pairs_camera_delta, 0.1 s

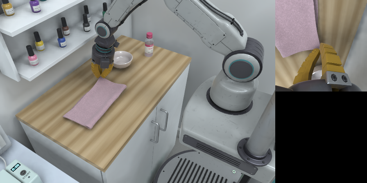R -160 -70 1031, -21 65 73, -93 -36 6, 1. Camera 1505, 0 -73 -68

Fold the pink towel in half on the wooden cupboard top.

position x=+7 y=+8 z=+10 rotation rx=-1.8 ry=+3.0 rz=-3.2 grip=+1
